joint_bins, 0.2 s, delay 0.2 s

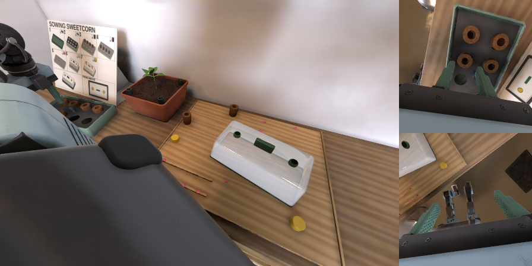R joints 138 32 -59 120 -56 115 -81, 339 -136 271, 0 0 -100, 0 -100 0, 110. L joints -50 50 99 98 -99 105 -94, 114 730 92, -5 10 -99, 87 50 1, 42. Torso joints 325. Base. Head 46 48. Camera 195 57 405, 47 48 -74, 72 -70 0

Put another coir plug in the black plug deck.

128 128 128 128 128 128 128 255 129 131 132 150 137 134 131 107 128 128 128 128 128 128
